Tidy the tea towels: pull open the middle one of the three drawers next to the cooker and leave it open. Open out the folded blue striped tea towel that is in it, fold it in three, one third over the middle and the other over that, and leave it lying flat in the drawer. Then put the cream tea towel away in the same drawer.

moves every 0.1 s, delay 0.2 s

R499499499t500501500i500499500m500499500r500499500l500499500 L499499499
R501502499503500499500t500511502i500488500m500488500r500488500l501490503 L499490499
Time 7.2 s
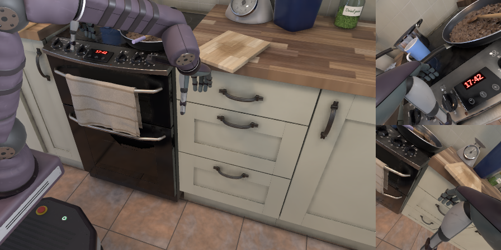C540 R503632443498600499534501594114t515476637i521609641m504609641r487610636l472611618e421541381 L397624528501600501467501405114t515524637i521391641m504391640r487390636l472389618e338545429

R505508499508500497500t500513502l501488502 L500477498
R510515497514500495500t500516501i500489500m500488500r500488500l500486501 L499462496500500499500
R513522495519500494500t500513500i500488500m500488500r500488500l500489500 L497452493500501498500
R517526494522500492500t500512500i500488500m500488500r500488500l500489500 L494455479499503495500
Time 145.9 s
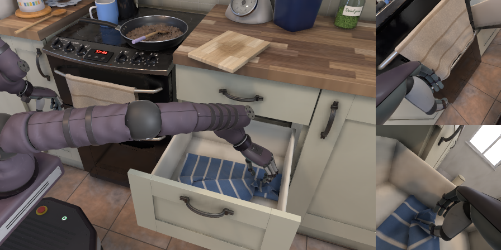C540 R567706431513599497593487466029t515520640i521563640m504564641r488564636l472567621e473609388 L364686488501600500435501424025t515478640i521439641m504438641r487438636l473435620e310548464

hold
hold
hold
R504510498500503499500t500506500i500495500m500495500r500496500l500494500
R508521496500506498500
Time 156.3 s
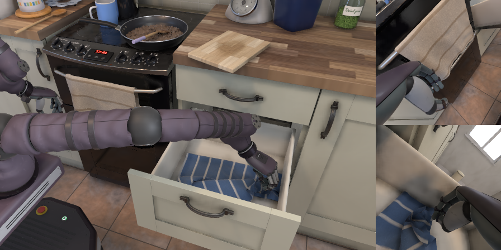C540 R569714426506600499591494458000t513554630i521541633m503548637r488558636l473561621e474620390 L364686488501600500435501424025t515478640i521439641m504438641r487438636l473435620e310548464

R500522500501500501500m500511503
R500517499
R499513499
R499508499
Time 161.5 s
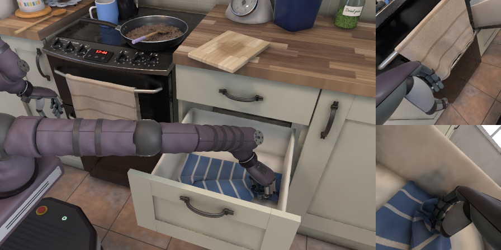C540 R569725427501600501590499457000t516537637i521550638m504549638r487549636l472552621e474629393 L364686488501600500435501424025t515478640i521439641m504438641r487438636l473435620e310548464

Rt503523491i497484494m500493498r500497500l500497500
Rt503524490i497483493m500491497r500496500l500496500
R499500500t503525489
Rt504526489i498482492m500491497r500497500l500497500
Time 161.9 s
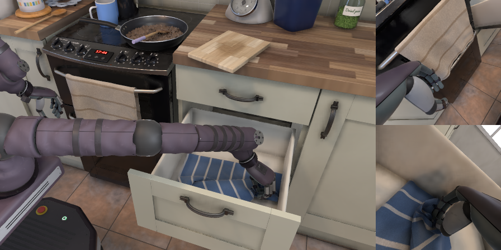C540 R569725427501600501590499457000t515538637i521549640m504548639r487546636l472549621e474629393 L364686488501600500435501424025t515478640i521439641m504438641r487438636l473435620e310548464

hold
Rt503527488i496482492m501491496
Rt502528488i495481492
Rm501492496
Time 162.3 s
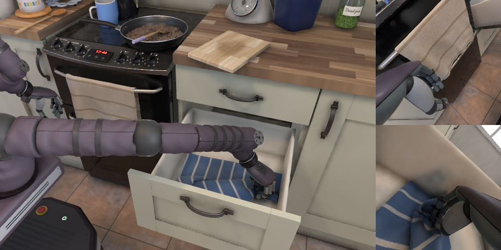C540 R569725426501600501590499457000t517537638i524547640m504545639r487543636l472545621e474629393 L364686488501600500435501424025t515478640i521439641m504438641r487438636l473435620e310548464

hold
Rt504529487i498479490m500491496
hold
hold
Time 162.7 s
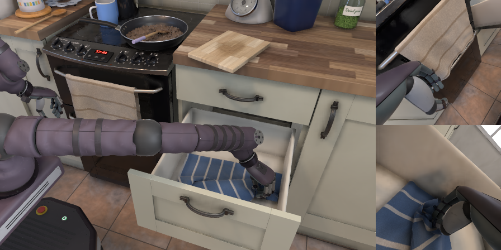C540 R569725427501600501590499457000t515537638i521548641m504545640r487542636l472545621e474629394 L364686488501600500435501424025t515478640i521439641m504438641r487438636l473435620e310548464

R499493500t502531486m501492496
R499486500i493480490
R499479498500500499500
R499474497499499498500t501531486i493479489m502493497
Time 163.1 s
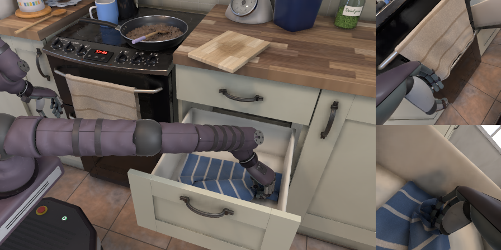C540 R569724427501600501590499457000t518538639i525547642m503540638r487542636l472545621e474628393 L364686488501600500435501424025t515478640i521439641m504438641r487438636l473435620e310548464

R499469496498497495500i493478489
R498465495497496494500
R498464492496495493500
R498466491497496493500t501531485i494476488
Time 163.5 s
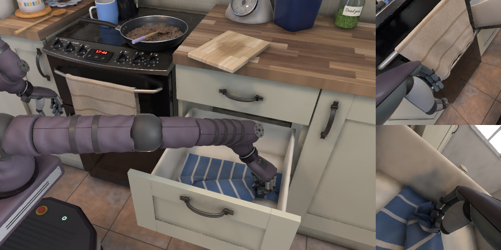C540 R569716426505600499591495459000t518538639i524549643m505541639r487542636l472545621e474619390 L364686488501600500435501424025t515478640i521439641m504438641r487438636l473435620e310548464

R498477493498497495500
hold
R499494499
hold
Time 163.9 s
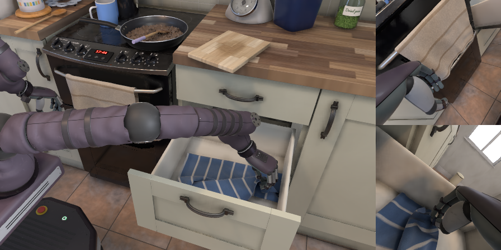C540 R569708423511599497592488462000t518539639i523549643m505541639r487542636l472545621e474611387 L364686488501600500435501424025t515478640i521439641m504438641r487438636l473435620e310548464

hold
hold
hold
R498485496
R498471493
